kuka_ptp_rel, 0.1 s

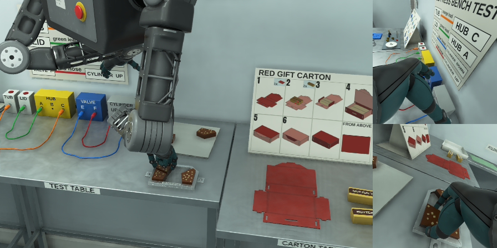R joints -25 16 -62 96 -53 -87 136, 142 -70 30, 19 10 -98, 54 -84 2, 29, tips 14 16 124, 15 76 125, 6 45 63, -11 43 56. L joints -44 2 -32 137 -66 -105 155, 213 240 254, 56 27 -78, 57 -81 13, 96, tips 15 12 123, 21 -106 124, 4 -106 125, -13 -107 122. Torso joints 629. Base. Camera -627 -1074 920, 57 65 -50, 76 -66 0

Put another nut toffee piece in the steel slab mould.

R: GRIP(13.8)
R: SET_thumb({thumb_x -1.0, thumb_y -4.4, thumb_z 0.4})
R: SET_index({index_x -0.4, index_y 4.5, index_z 0.5})
